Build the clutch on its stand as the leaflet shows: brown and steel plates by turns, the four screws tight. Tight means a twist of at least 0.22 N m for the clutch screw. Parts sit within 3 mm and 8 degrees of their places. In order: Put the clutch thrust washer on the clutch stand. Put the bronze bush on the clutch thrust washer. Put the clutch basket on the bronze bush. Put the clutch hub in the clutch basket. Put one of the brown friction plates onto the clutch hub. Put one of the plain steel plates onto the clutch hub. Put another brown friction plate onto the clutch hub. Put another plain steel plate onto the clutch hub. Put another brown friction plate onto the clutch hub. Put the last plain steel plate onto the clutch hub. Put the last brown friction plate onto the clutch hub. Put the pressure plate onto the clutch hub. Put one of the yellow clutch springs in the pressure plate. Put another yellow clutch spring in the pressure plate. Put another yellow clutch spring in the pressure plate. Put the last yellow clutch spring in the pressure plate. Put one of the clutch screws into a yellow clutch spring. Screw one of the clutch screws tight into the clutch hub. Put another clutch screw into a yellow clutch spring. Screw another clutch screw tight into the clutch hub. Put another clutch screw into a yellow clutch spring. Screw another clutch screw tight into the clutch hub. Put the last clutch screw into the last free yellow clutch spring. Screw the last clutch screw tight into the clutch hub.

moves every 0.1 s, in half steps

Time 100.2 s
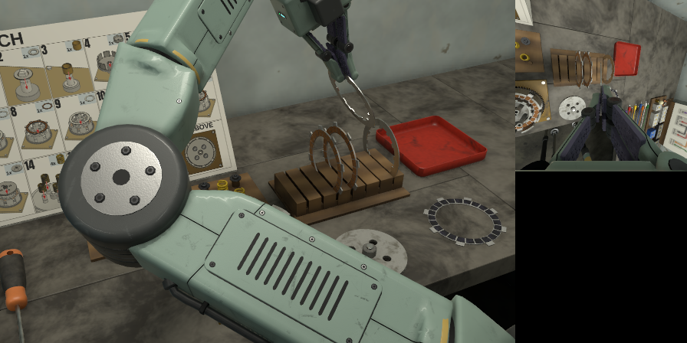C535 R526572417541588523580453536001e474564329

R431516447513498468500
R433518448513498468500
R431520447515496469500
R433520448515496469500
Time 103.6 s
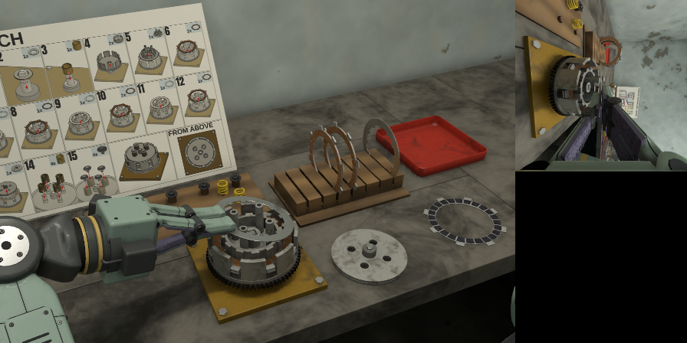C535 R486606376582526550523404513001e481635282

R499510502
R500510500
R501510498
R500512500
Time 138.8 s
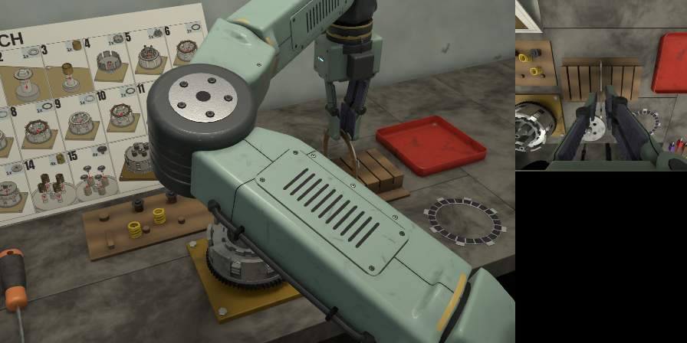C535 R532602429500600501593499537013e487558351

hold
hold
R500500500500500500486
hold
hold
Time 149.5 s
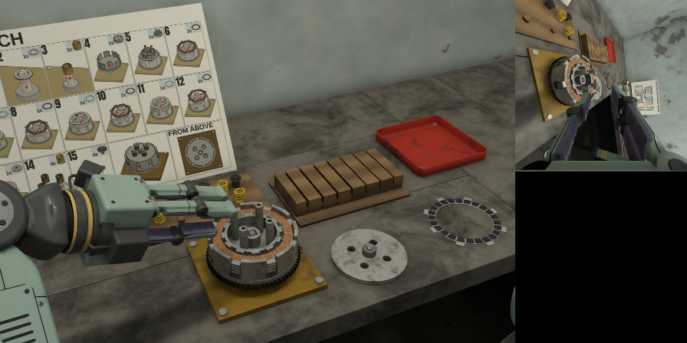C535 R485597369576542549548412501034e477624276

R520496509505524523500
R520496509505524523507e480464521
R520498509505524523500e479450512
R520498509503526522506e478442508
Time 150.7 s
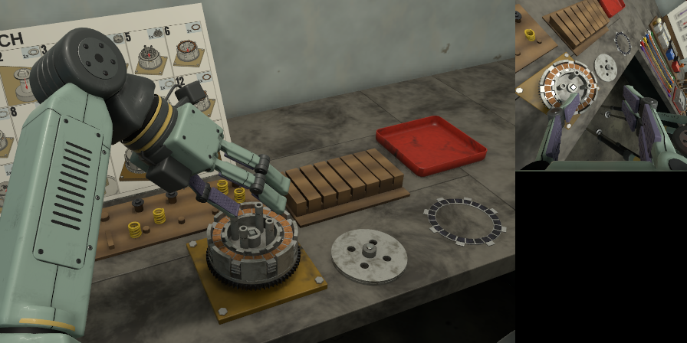C535 R498595375563576514574446459070e466590286

R518496508505524523500e499434515
R519498506503524522507e500434513
R520498509503524522500
R522498510505526523508e502460526
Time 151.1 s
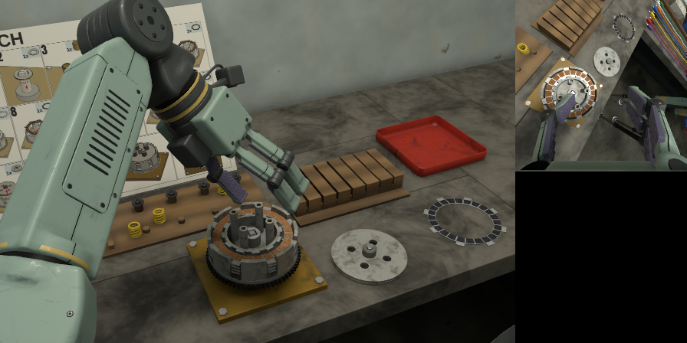C535 R502594377551586506572460443083e466577290

R528506511506524521500e505458523
R537506515505524523509e508446522
R546508513505524523500
R551514513505524523509
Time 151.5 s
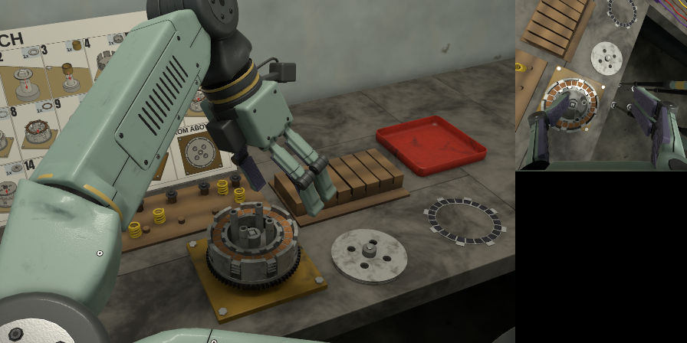C535 R510595379536593501566475429098e467568296

R551516513506524521500
R552514513505524523509e509468543
R554514516503524522500
R552514515503524522509
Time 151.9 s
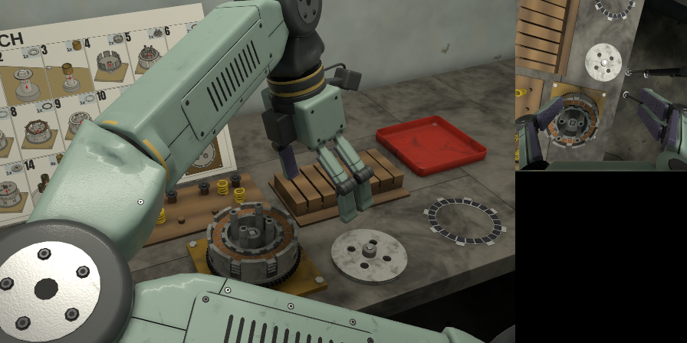C535 R521599382520598498555487417113e469561305

R554516514506526521500
R553518512506524521500
R547526510504520518500
R539534509504516514500
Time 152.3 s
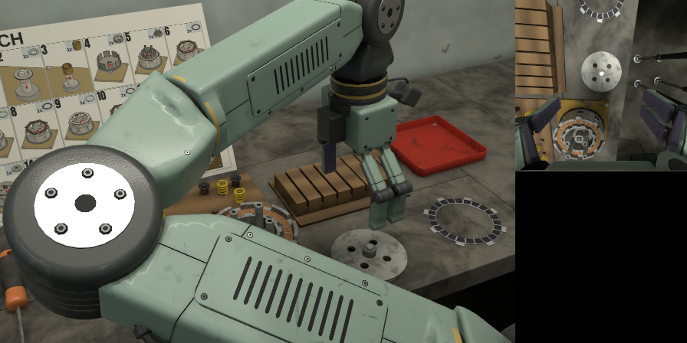C535 R532603385504600499541498409120e472556317

R531544508501510509500
R523552506501504504500
R518556504
R514554503
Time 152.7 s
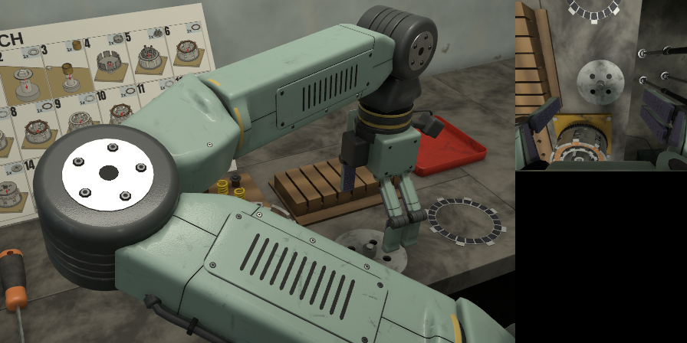C535 R538614386499600500536500407120e473557323

R508540503
R505526504
hold
hold
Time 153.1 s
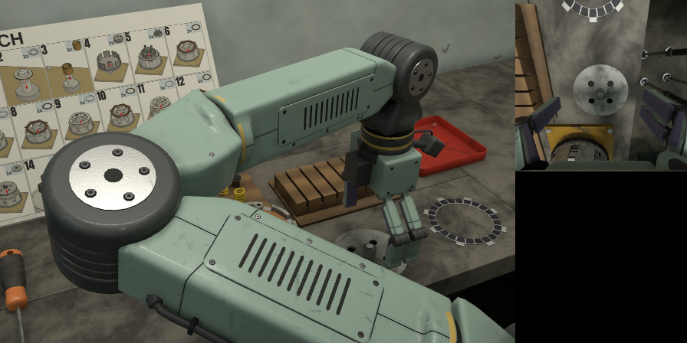C535 R539620387500600500536500407120e473560325

R500500500
hold
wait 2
R498506499
R498512499
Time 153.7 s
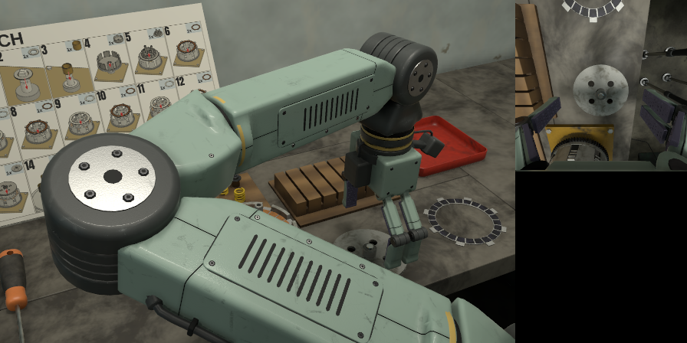C535 R539621387500600500537500407120e473560325

R497522501
R497528501500502500500
R497532501
R498530499
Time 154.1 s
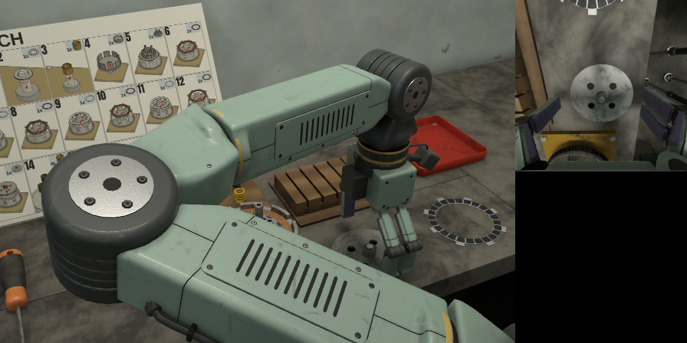C535 R538626387500600500536500407120e472563325

R500524500
R500516500
R500510500
R500506500
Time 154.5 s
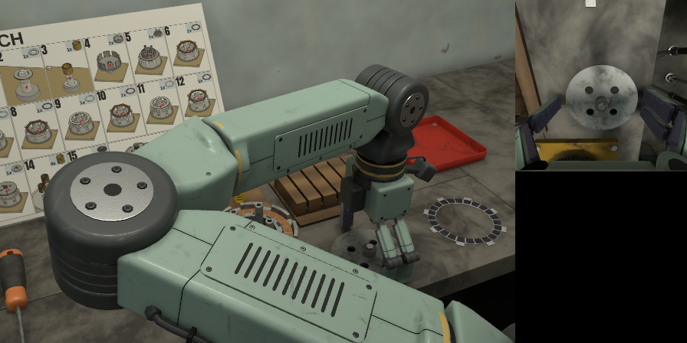C535 R538630387500600500536500407120e472564326

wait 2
R500500500
hold
R500500500500500500481
hold
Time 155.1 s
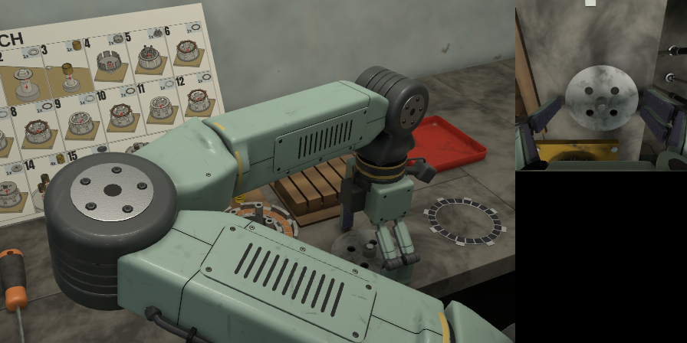C535 R538631387500600500536500407118e472565326

hold
hold
hold
hold
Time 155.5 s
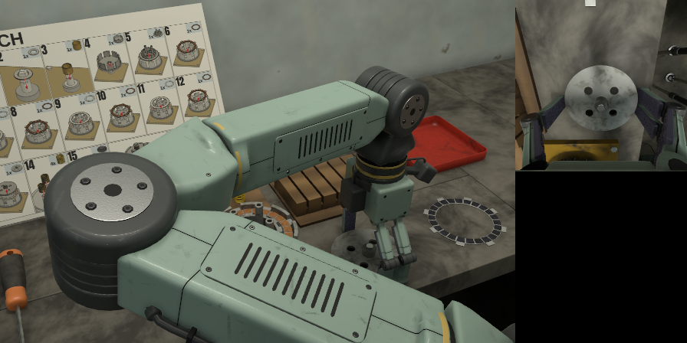C535 R539631387500600500536500407107e472565326

R500500500500500500492
hold
hold
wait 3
R498494499
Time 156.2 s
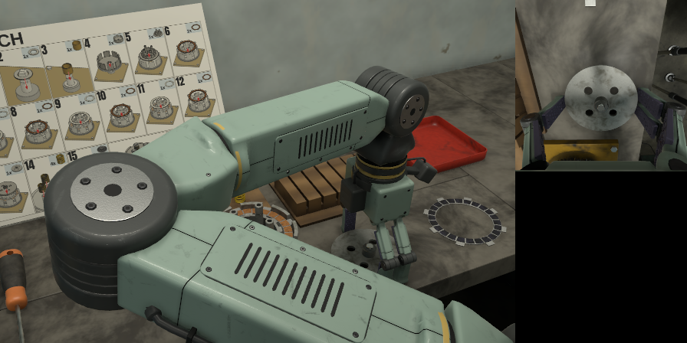C535 R539631387500600500536500407107e472565326

R498486499
R498470499
R496456499
R496440499
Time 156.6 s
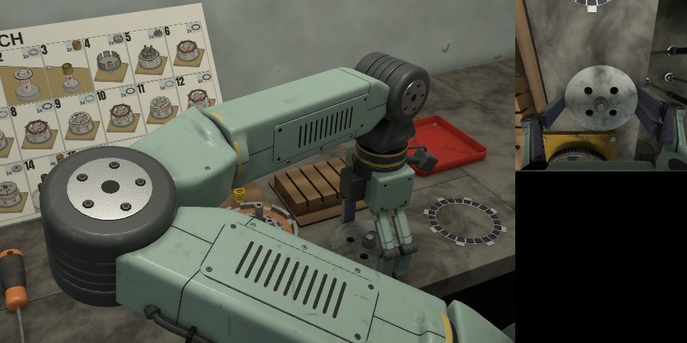C535 R538625387500600500536500407107e472562324

R494430498
R488428498
R480432497
R467446497
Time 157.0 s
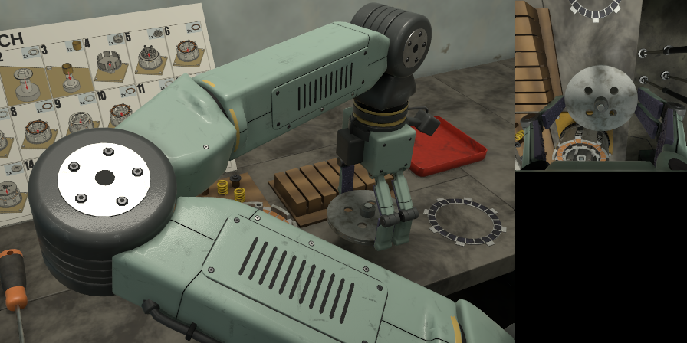C535 R535610386500600500536500407107e473556321

R453462497500498500500
R437478498
R429488497
R423492497498498499500
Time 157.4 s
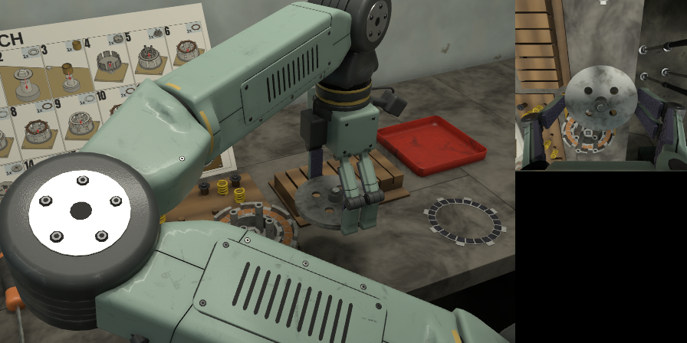C535 R523604386500600500536500407107e471557312

R420492499
R422494499499498502500
R429496497
R440500497
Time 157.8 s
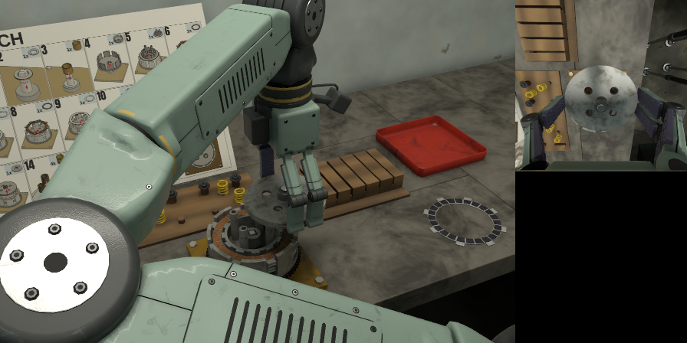C535 R506603385500600500537500407107e469560305

R451506494500498500500
R464514494
R475516494
R483512494
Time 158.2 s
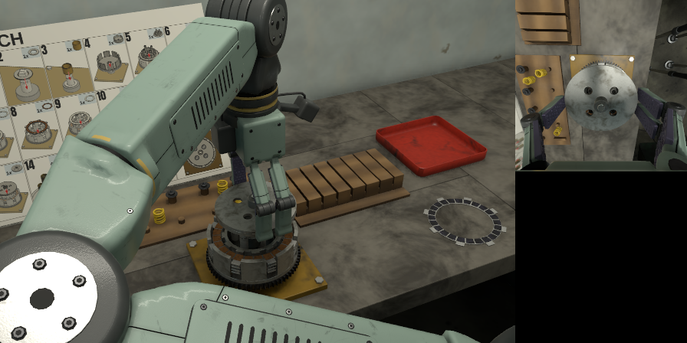C535 R498606384501600500538499408107e468563301

R491508497
hold
hold
hold
hold
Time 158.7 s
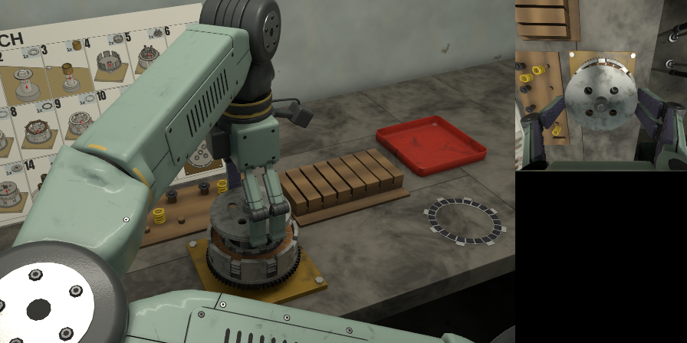C535 R497607384500600500538499408107e468564300

hold
R501500498
R501502498
R501502498500502500500
R503502497
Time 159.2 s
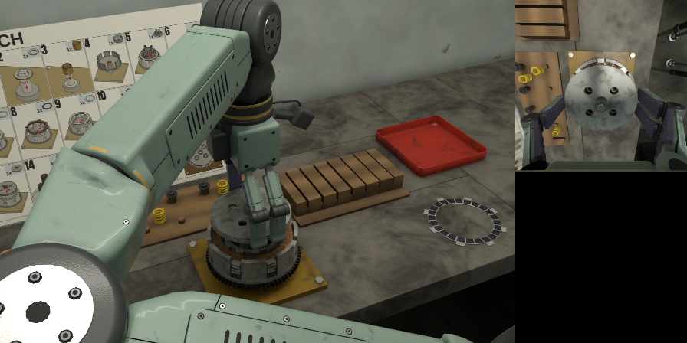C535 R497607383500600500538499407107e468564300

R503502497
hold
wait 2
R500500500
R500502500
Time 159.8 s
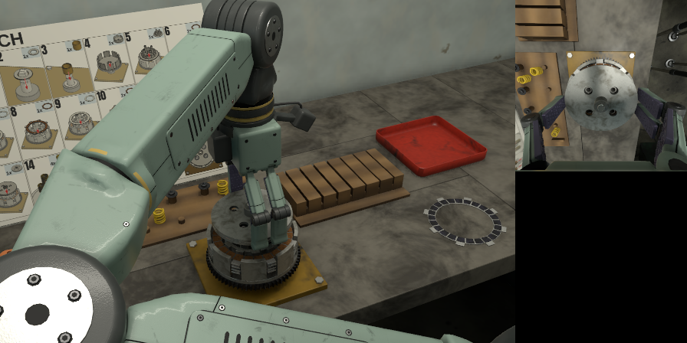C535 R497608383500600500537499407107e468564299

R500506500
R500506500
R500504500
R500504500
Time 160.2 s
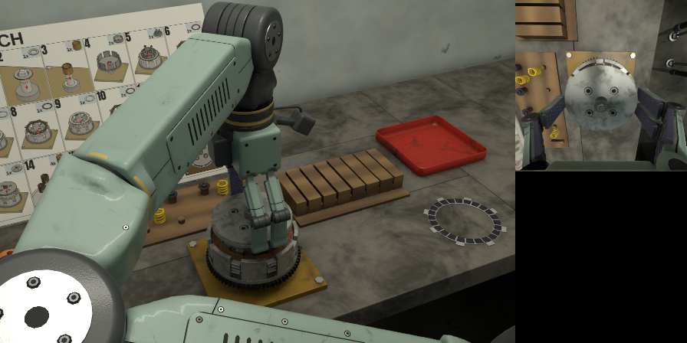C535 R497609383500600500537500407107e468565299

R500506500
R500506500
R500504500
R500504500
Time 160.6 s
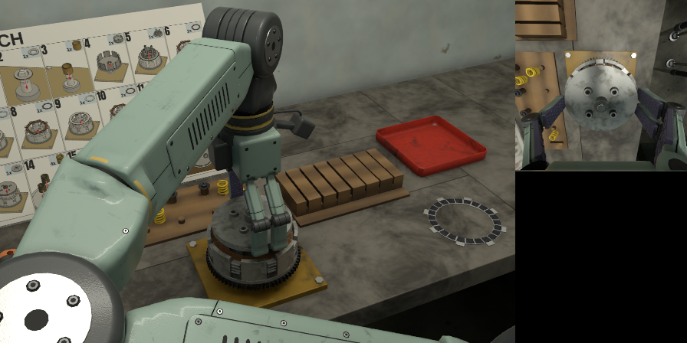C535 R497610383500600500537499407107e468566299

R500506500
R500506500
R501504498
R501504498
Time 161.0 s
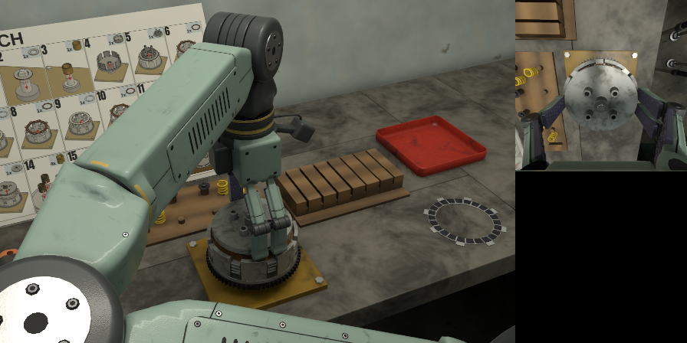C535 R497612383500600500537500407107e467566299

R500506500
R500506500
R500506500
R500506500
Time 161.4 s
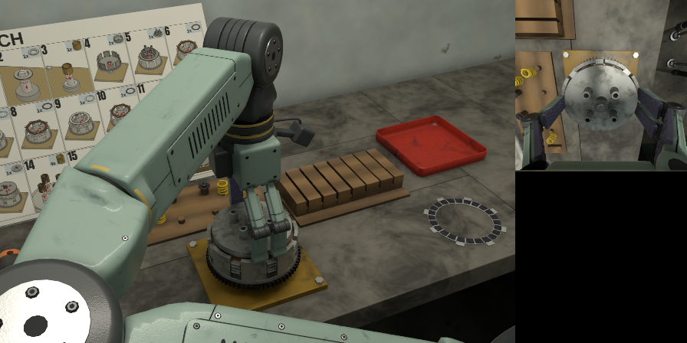C535 R497613383500600500537499407107e467567299

hold
hold
hold
R500502500
hold
R500504500
hold
R500500500500500500500
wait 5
R500500500500500500514
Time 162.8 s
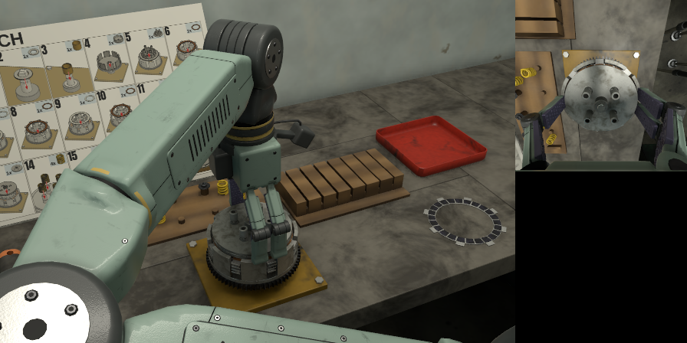C535 R497613383500600500537500407107e467567299

R500500500500500500511
hold
hold
hold
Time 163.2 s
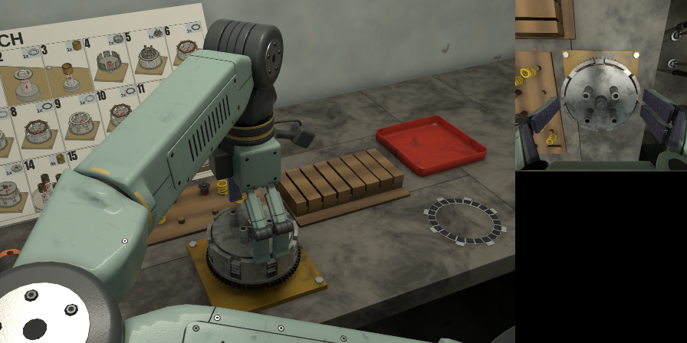C535 R497613383500600500537500407120e467567299

hold
hold
hold
R500486500
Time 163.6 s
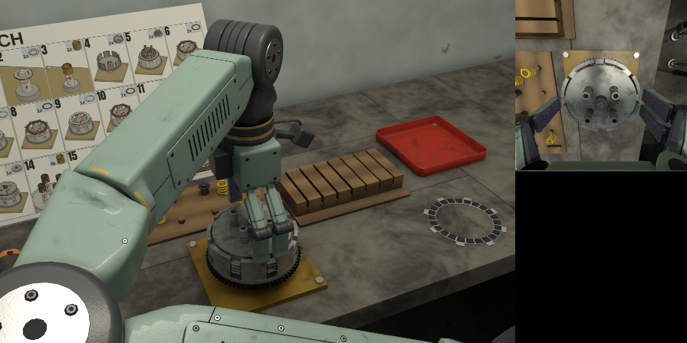C535 R497613383500600500538500407118e467567299

R499472502500500500466
R499458508500502500500
R497452520500506500460
R494460542500512500460
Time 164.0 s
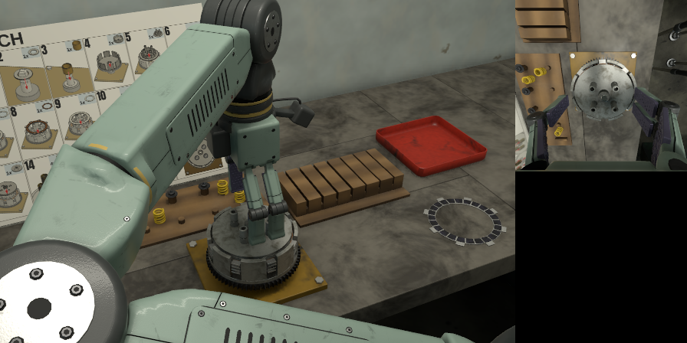C535 R497605385500600500536500407096e468563301

R492478561499518502460
R490496579499520502460
R492512588500522500460
R490526585500520500461
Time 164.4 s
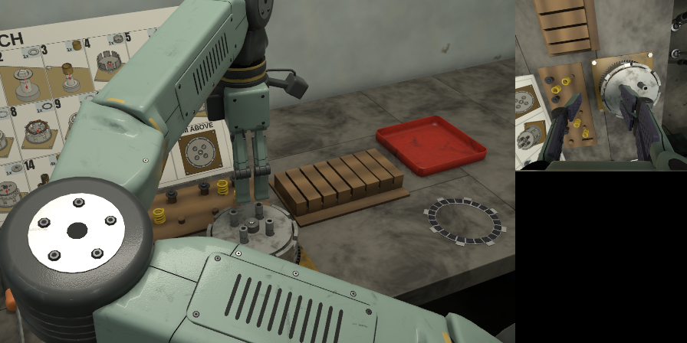C535 R495603401500600499522499402059e470563317

R490536581502516501500
R490544575502514501500
R491548564502512501500
R491548546
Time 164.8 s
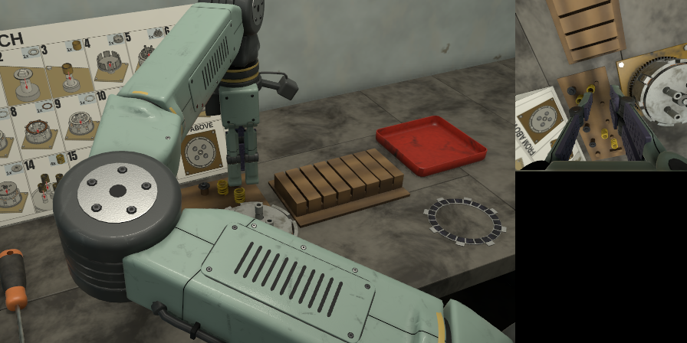C535 R493612416501600499511499401030e473567330

R492542529501502503500
R495528515
R497518508
R499508502
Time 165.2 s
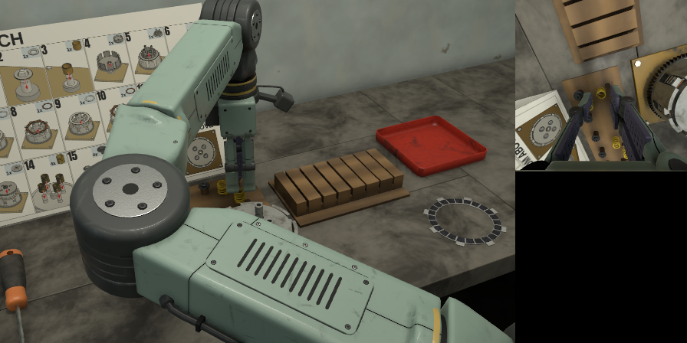C535 R492619421500600499510499401029e474570334

hold
hold
R500502500
R500506500
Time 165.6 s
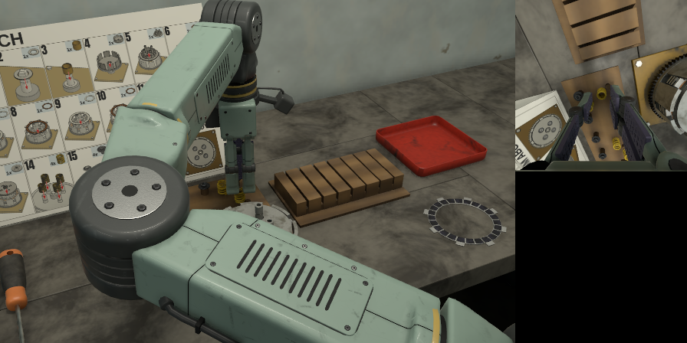C535 R492619421500600499510499401029e474570334

R500510500
R500512500
R498512499503502499500
R498512499
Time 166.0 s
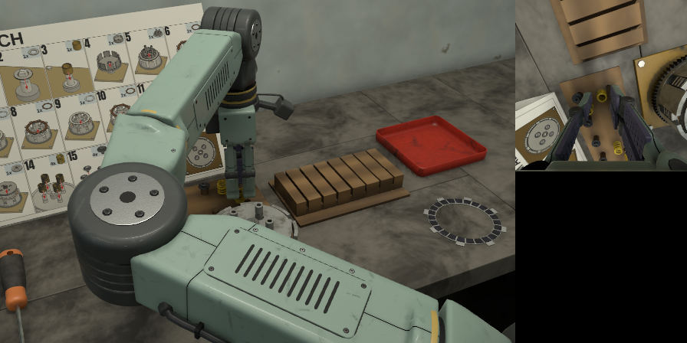C535 R491622421500600500509500400029e473572333

R500512500
R500512500
R500510500
R500508500
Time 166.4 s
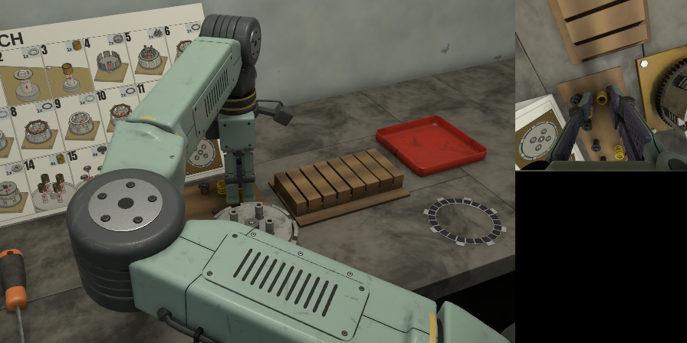C535 R491624421500600501509500400029e473573333

hold
hold
R500500500500500500486
hold
hold
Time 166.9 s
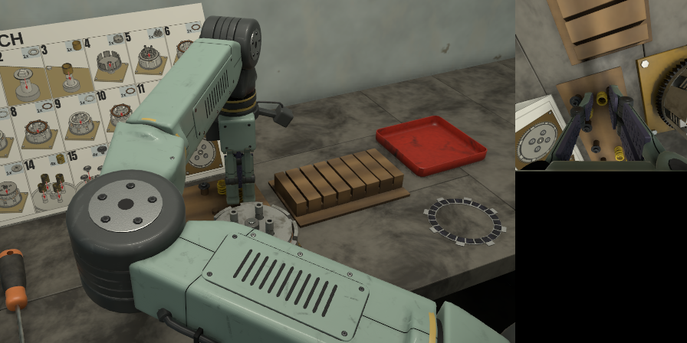C535 R491624421500600501509500400022e473573333

hold
hold
hold
R500500500500500500497
hold
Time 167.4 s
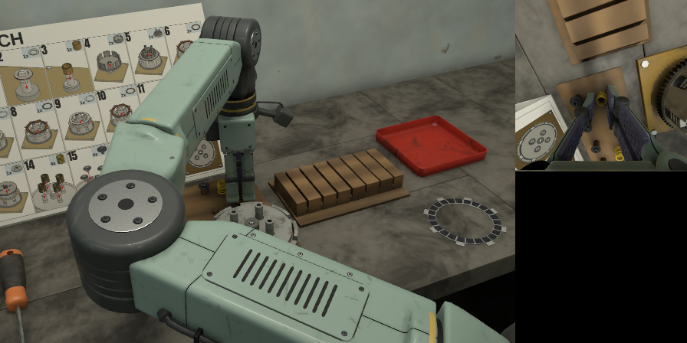C535 R491624421500600500509500400017e473573333

hold
hold
R500492500
R500484500
R501472498
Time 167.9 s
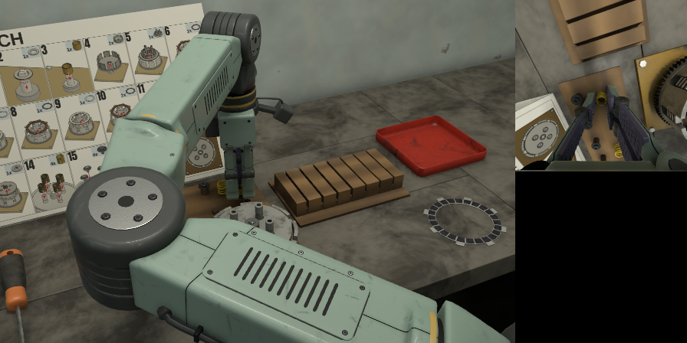C535 R491622421500600500509500400017e473573333

R499462496
R500450487
R504444480
R508438469
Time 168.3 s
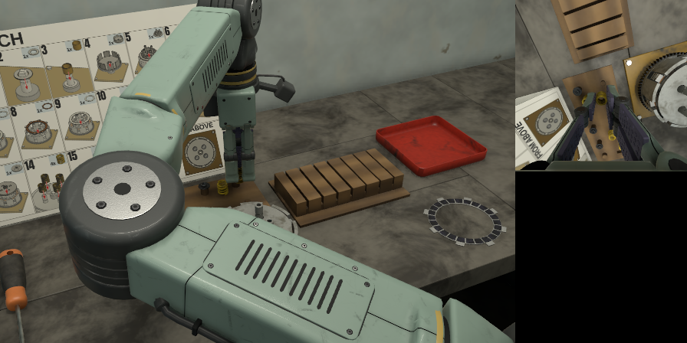C535 R492611418500600501509501400017e473567331

R511438461
R512442453
R514454446498498499500
R515468436
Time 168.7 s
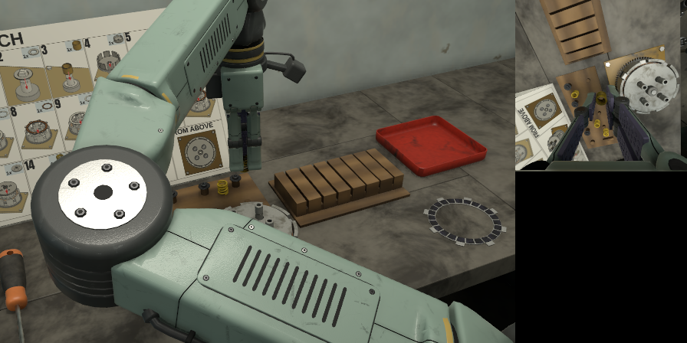C535 R495600407500600501510501401017e472561323

R517482430e493478441
R517494430e497468434
R517502438
R514508452498500499500
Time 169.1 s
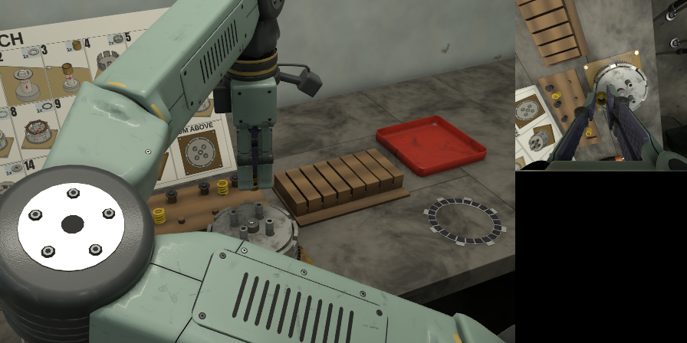C535 R499599393500600501510501401017e471557310

R509512467
R506510481
R504508489
hold
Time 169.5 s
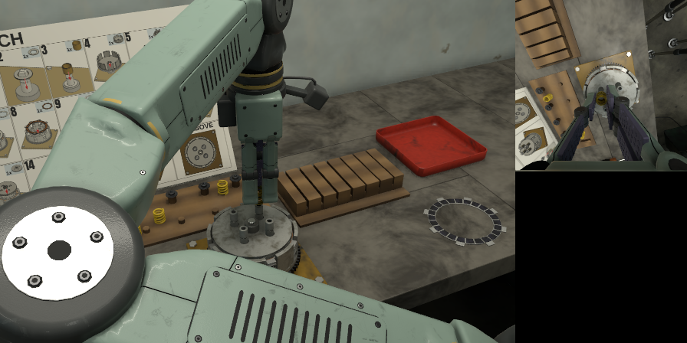C535 R500601389500600500510500401017e470558305

hold
hold
R502502501
R504506501
R506506502
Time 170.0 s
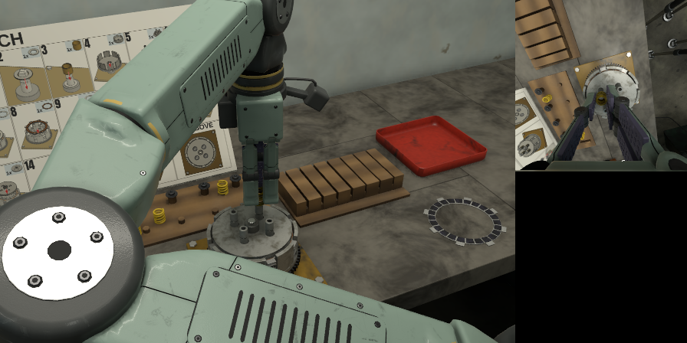C535 R500601389500600500510500401017e470558306

hold
hold
hold
R500502500
hold
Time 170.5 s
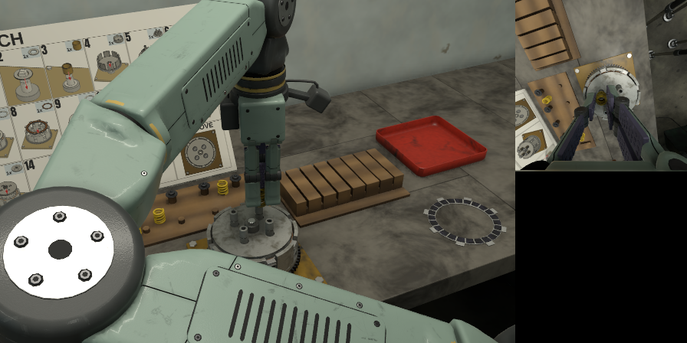C535 R501602389500600500510500401017e470558306

R500506500500502500500
R500510500
R500500500
hold
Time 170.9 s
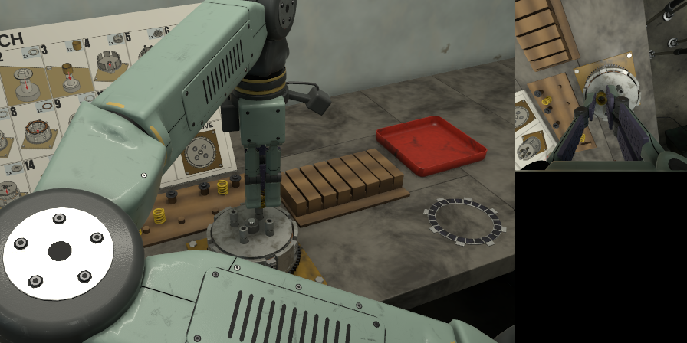C535 R501602389500600500509500400017e470558306

hold
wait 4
R498500499
R497500501
R497502501500498500500
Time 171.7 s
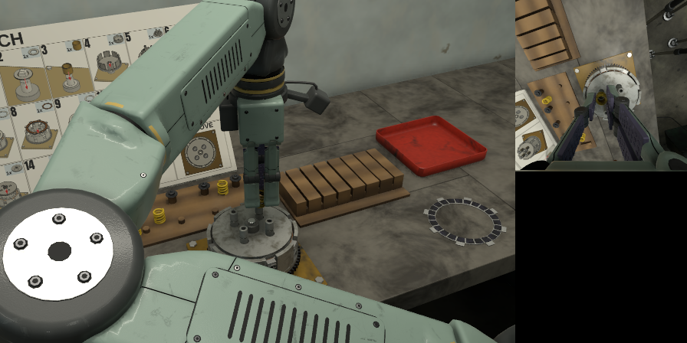C535 R500602389500600500509500400017e470558306

R497506501
R500510500
R501512498
R501508498
